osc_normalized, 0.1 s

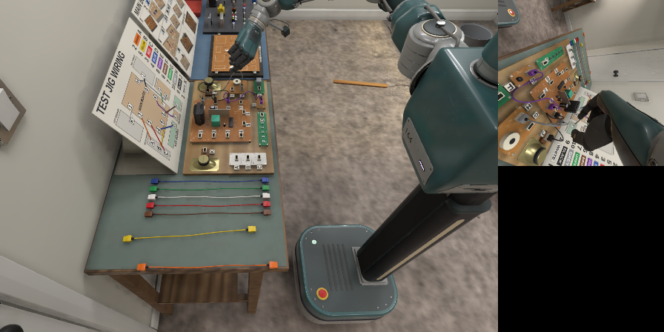R 478 -467 931, 66 0 -75, 0 100 0, 12, tips 15 28 124, 15 65 126, 7 44 75, -10 40 66, -21 39 60. Base. Camera 455 369 1550, -3 -57 -82, -100 3 1

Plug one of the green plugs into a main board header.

[-0.022, 0.007, 0.016, 0.001, 0.012, -0.003, 0.76, 0.000, 0.000, 0.000, 0.000, 0.000, 0.000, 0.000, 0.000, 0.000, 0.000, 0.000, 0.000, 0.000, 0.000, 0.000, 0.000, 0.000, 0.000]
